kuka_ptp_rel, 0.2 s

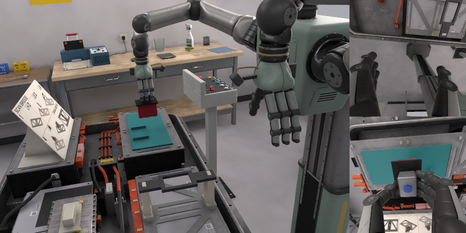R joints 125 60 -128 97 -82 15 31, 511 -436 284, 0 0 -100, 0 100 0, 33, tips 0 -26 144, 23 25 146, 0 25 146, -23 25 147. L joints 164 59 -123 143 -84 48 -104, 309 273 436, 0 -1 -100, 0 -100 1, 126, tips 0 76 145, 23 -74 147, 0 -74 147, -23 -74 147. Torso joints 918. Base. Camera 637 835 741, -18 -90 -41, -97 22 -6

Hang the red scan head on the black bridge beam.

R: PTP_REL {A1 0.37, A2 -3.45, A3 0.81, A4 5.31, A5 1.69, A6 1.12, A7 8.56}
R: GRIP(18.3)
L: PTP_REL {A1 0.11, A2 -0.08, A3 0.05, A4 -0.12, A5 -0.10, A6 0.18, A7 -0.10}
SET_torso({t1 -1.1})
